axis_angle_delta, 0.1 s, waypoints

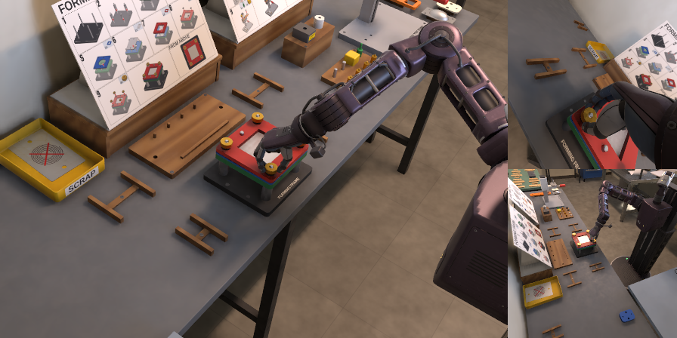R 531 -34 113, 0 -1 -100, 93 36 -1, 21, tips 10 24 104, 21 57 106, 5 58 106, -8 34 48, -18 34 44. Base. Camera 84 892 1080, 34 -64 -69, -82 -56 11

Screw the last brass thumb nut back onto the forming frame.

position: 0.0 0.0 0.0; rotation: 0.01 0.00 -1.00 31.2; gripper: 0.4; thumb: 0.8 2.6 -1.0; index: -0.3 -1.5 -0.5; middle: -0.1 -1.4 -0.5; ring: 0.0 0.0 -0.1; little: 0.0 0.0 0.0
base: 0.0 0.0 0.0
